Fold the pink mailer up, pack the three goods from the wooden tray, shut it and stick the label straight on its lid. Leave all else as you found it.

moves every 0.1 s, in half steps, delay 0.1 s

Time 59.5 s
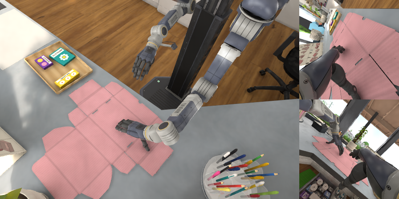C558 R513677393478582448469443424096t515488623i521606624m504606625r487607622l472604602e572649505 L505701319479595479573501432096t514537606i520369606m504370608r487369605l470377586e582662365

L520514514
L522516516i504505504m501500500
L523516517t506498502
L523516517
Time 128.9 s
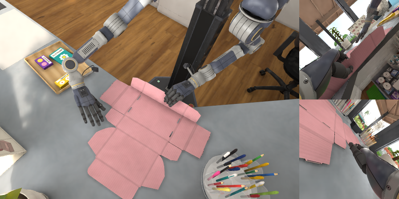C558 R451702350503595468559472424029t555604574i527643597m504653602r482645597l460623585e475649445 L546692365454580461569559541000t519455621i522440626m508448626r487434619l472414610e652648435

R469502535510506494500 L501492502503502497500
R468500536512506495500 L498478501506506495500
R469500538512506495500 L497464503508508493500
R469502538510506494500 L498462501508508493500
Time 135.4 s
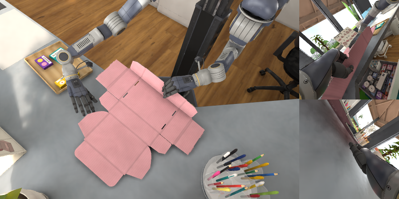C558 R441702358502590456558463427029t555604574i527643597m504653602r482645597l460623585e475651450 L541677369452587489585549520000t521454621i521438626m505452624r487434619l472414610e635659436

L503524503498500507500
L504524502498500504500
L504524502498500504500
L501524502500500506500
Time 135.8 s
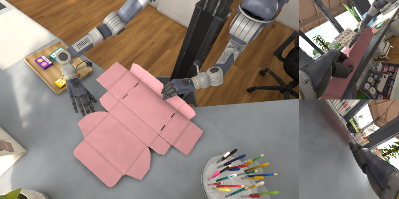C558 R441702358502590456558463427029t555604574i527643597m505653602r482645598l460623585e475650450 L541683369449585488583552519000t521454621i522438626m505452624r487434619l472414610e637657438

L500524500500500506500
L502524499500500506500
L503524500498500507500
L501522502
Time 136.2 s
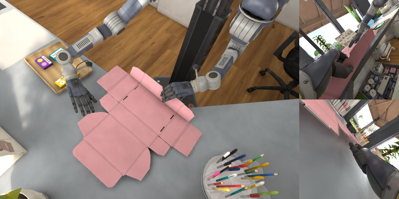C558 R441702358502590456558463427029t555604574i527643597m505653602r482645598l460623585e475650450 L541689369445582487580557519000t521454621i522439626m505451624r487434619l472414610e638657438

L501514502500500503500
hold
hold
Rm499501499
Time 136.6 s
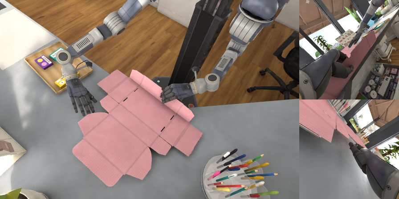C558 R441702358502590456558463427029t555604574i527643597m505653602r482645598l460623585e475650450 L541690369444582487580557519000t521454621i522439626m505451623r487434619l472414610e638657438

hold
R503498500 L503504500
L503508500
R504498499 L503508500
R505498496 L503506500
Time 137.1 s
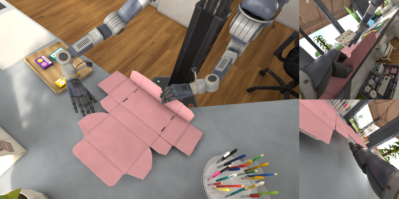C558 R441702358502590456558463427029t555604574i527643597m504653602r482645598l460623585e475650450 L541691369444582487580557519000t521454621i522439626m505451623r487434619l472414610e638657437

R506498492 L503506500
R509498489m500501498
R512496487 L501504502
R515496487500498500500
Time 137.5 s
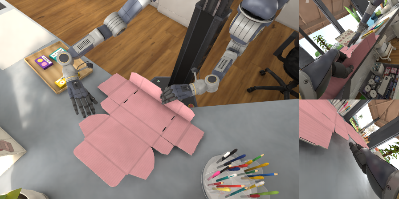C558 R443702355502590456558463427029t555604574i527643597m504653602r482645598l460623585e476650449 L541692369444582487580557519000t521454621i522439626m505451623r487434619l472414610e638657437

R514496485m501501499
R512494484499498498500m501500500
R511496485
R512498487
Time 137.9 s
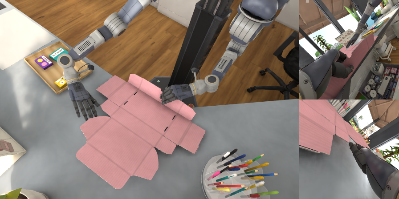C558 R445701352504590456558463428029t555604574i527643597m504652602r482645598l460623585e476650446 L541692369444582487580557519000t521454621i522438626m505451623r487434619l472414610e638657438

R511500488502498499500m501501500
R511500491
R506498495m500502498
Rm500502497
